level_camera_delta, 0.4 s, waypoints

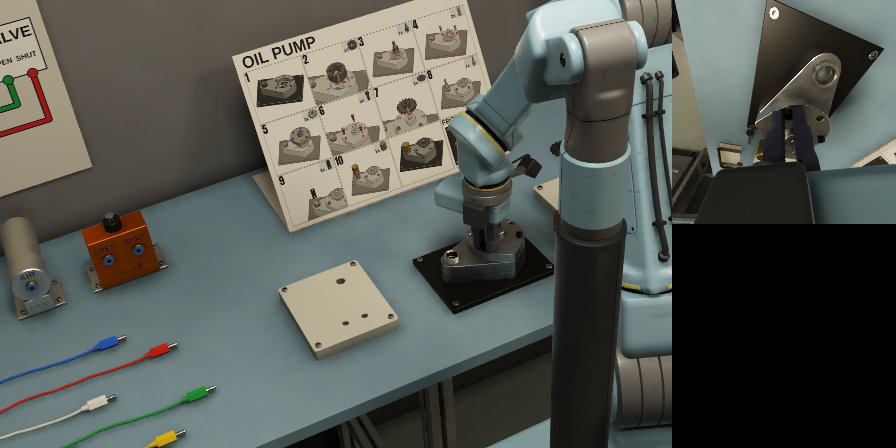R 115 900 1074, 0 100 0, -81 0 59, 9. Camera 972, -7 61 79, 99 12 0

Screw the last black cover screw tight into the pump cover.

R497500498500590500491
